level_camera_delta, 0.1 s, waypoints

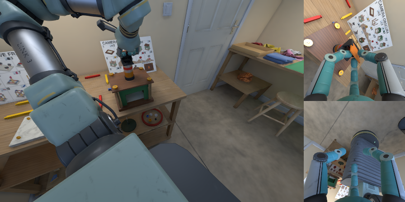R 514 283 -207, -19 96 22, -77 0 -64, 49, tips 0 -33 147, 28 16 147, -28 16 146. L -119 170 495, -30 68 67, -26 -73 63, 15, tips 0 18 146, 12 -8 145, -12 -8 145. Base. Head 50 45. Camera 491, 0 71 71, 100 0 0

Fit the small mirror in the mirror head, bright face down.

R500500500500500500499t500501500i500500500m500500500 L500500500499500499506t500501500i504498501m496498501 B500500500 E496501
